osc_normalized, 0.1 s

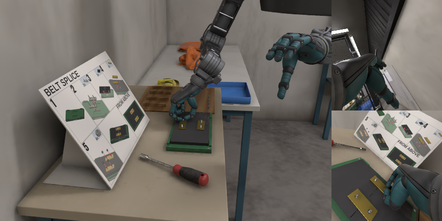R 480 -89 22, 6 8 -99, 91 -42 2, 0, tips 17 35 106, 19 56 108, 7 45 63, -10 43 56. L 538 324 299, 79 22 -57, -55 -15 -82, 96, tips 15 12 123, 21 -106 124, 4 -106 125, -13 -107 122. Base. Camera 1045 698 479, -49 -78 -39, -84 54 -2

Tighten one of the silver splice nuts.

[-0.005, -0.001, -0.001, 0.013, 0.010, -0.240, 1.00, 0.000, 0.000, 0.000, 0.000, 0.000, 0.000, 0.000, 0.000, 0.000, 0.000, 0.000, 0.000, 0.000, 0.000, 0.000, 0.000, 0.000, 0.000, -1.00, 0.000, 0.000, 0.000, 0.000, 0.000, 0.000, 0.000, 0.000, 0.000, 0.000, 0.000, 0.000, 0.000, 0.000, 0.000]
